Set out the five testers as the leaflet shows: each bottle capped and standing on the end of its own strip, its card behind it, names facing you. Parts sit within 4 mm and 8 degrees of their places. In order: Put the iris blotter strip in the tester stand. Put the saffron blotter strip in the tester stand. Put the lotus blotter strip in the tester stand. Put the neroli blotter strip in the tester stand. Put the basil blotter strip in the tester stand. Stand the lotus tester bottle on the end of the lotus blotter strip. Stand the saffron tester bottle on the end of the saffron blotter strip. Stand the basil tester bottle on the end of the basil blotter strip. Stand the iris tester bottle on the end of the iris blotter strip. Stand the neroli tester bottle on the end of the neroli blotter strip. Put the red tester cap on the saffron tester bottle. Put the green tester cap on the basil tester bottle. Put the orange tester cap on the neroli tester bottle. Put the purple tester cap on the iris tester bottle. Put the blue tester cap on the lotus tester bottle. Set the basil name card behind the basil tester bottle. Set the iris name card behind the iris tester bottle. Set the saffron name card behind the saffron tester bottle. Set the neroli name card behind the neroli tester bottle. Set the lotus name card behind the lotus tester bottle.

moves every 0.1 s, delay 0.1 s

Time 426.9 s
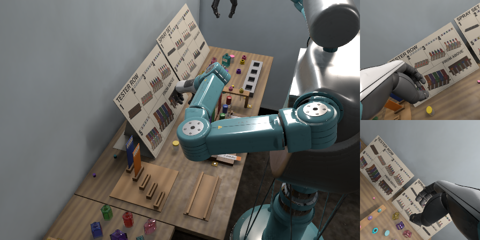C542 R546658590499600500402499517035t514522625i524573626m506572626e632645593 L504702497497597523596509473017t515470624i524437626m506438625e512662407

L463501464495500502500e500492465
L462499464495500502500e502491467
L463499464496501502500e504493468
L464499464496501502500e505492470
L464501463496500502500e505493473
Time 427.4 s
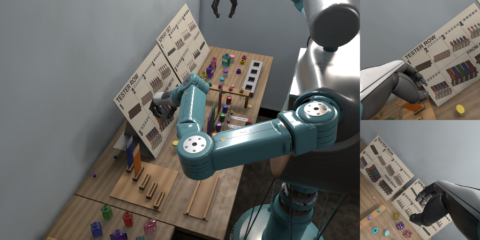C542 R546658590499600500402499517035t514522625i524573626m506572626e632645592 L484701477494599516595511471017t515470624i524437626m506438625e513657389

L464501462496500503500e506493474
L465505463495500503500
L466510465495501503500
L474519473496501502500
L486526486497500501500
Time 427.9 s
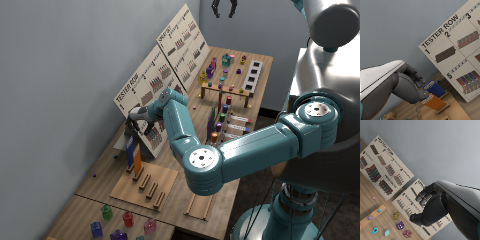C542 R546658590499600500402499517035t514522625i524573626m506572626e632645593 L466704457490599507594512469017t515470624i524437626m506438625e516655376

L495523495498500501500
L499511499499500501500
hold
hold
L500500501
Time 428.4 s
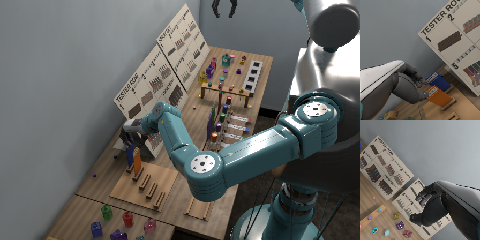C542 R546658590500600500402500517035t514522625i524573626m506572626e632645593 L462712453488599504594513469017t515470624i524437626m506438625e517658375

hold
hold
hold
L501511500
L501520500
L501521500
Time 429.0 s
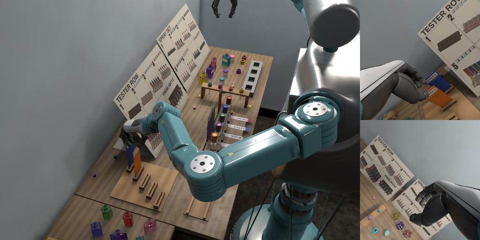C542 R546658590500600500402499517035t514522625i524573626m506572626e632645592 L462715453488599504594512469017t515470624i524437626m506438625e517660376

L500514500e500503502
L500507500
hold
hold
Lt500495500i500506500m500505500
hold
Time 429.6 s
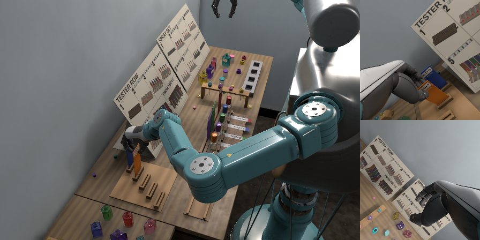C542 R546658590500600500402500517035t514522625i524573626m506572626e632645592 L462720453488599504594513469017t515470624i524437626m506438625e517661376

Lt500495500i500506500m500505500
Lt500496500i500506500m500505500
Lt500496500i500506500m500505500
Lt500496500i500506499m500505500
Lt500496500i500504499m500504500
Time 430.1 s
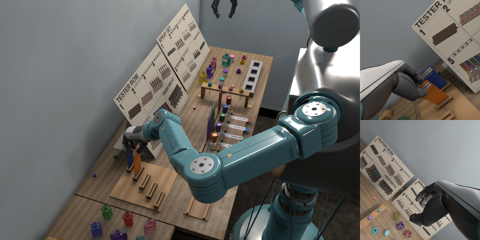C542 R546658590500600500402500517035t514522625i524573626m506572626e632645592 L462720453488599504594513469002t515463624i524446626m506445625e517661376

Lt500498499m500500499
Lt500494498i499503499m500501499
L500501500t501492497i498504498m500502498
hold
Li499505499m500503499
Li499505499
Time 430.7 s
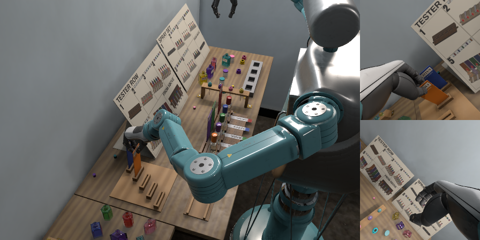C542 R546658590500600500402500517035t514522625i524573626m506572626e632645592 L462720453488599504594513469000t516461624i524448626m507447625e517661376

hold
hold
Li499504499
hold
hold
Lt500493498
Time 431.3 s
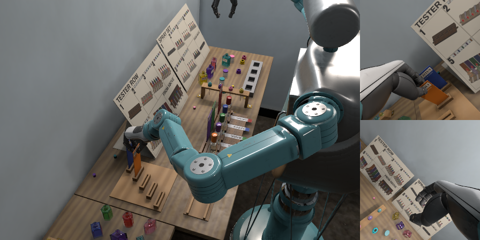C542 R546658590500600500402500517035t514522625i524573626m506572626e632645592 L462720453488599504594513469000t515461624i524449626m507448625e517661376

hold
Li499503499
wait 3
L500484500
L503468501
L513461506
L526465513
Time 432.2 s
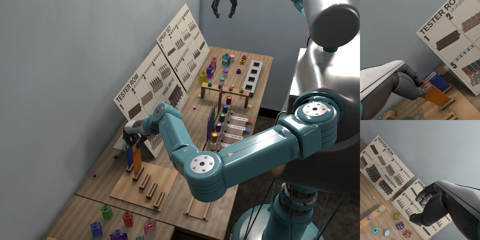C542 R546658590500600500402500517035t514522625i524573626m506572626e632645592 L463712454488599504594513469000t515462624i524449626m507448625e517659375

L538476519499500499500
L547488522e494495513
L551495523
L552496523
L552496525500500499500
